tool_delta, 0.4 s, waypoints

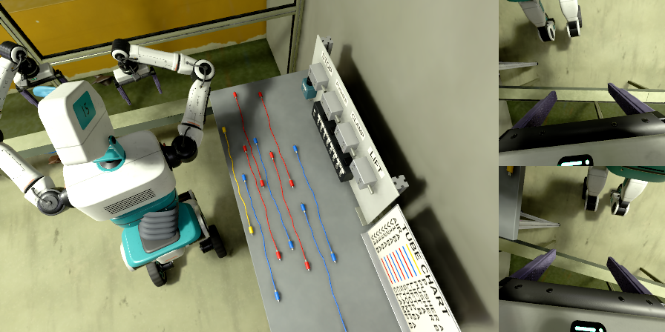R -490 1107 890, 0 100 0, -91 0 -41, 128. L -818 1042 825, 0 100 0, -91 0 -42, 128. Base. Camera 2109, -3 90 44, 100 3 0

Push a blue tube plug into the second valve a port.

R500499500 L500500500500500500500 B512500452
